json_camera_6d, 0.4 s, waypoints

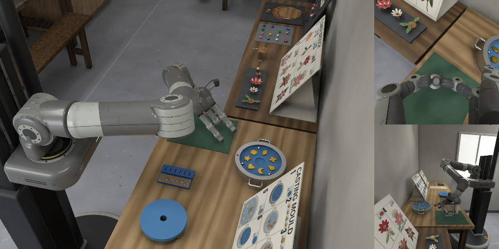R 121 -28 1577, 57 51 64, 29 60 -74, 16, tips 0 -22 158, 30 113 167, 0 17 160, -30 109 169. Camera 1122, -1 -72 -69
{"arm": {"position": [0.121, -0.028, 1.577], "rotation": [0.764, -0.615, -0.197, 0.295, 0.603, -0.741], "gripper": 0.016, "thumb": [0.000, -0.022, 0.158], "index": [0.030, 0.113, 0.167], "middle": [0.000, 0.017, 0.160], "ring": [-0.030, 0.109, 0.169]}}

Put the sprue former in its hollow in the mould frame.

{"arm": {"position": [0.177, 0.011, 1.507], "rotation": [0.751, -0.639, -0.168, 0.344, 0.595, -0.726], "gripper": 0.001, "thumb": [0.000, -0.021, 0.157], "index": [0.030, 0.115, 0.165], "middle": [0.000, 0.014, 0.158], "ring": [-0.030, 0.108, 0.169]}}
